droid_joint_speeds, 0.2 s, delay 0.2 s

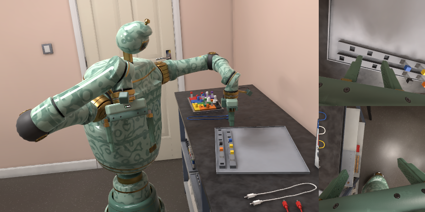R joints 158 83 -116 125 -140 143 -160, 368 -422 301, 23 -20 -95, -62 -78 1, 110. L joints 103 59 -98 118 123 -103 114, 431 265 102, -1 0 -100, 41 -91 0, 42. Torso joints 306. Base. Camera 887 -1104 702, -49 80 -33, 86 49 -9

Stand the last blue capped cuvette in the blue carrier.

[0.00, 0.00, 0.00, 0.00, 0.00, 0.00, 0.00, 0.00, -0.06, -0.53, -0.01, -0.29, -0.05, 0.08, 0.14, 0.62, 0.000, 0.000, 0.000, 0.00]
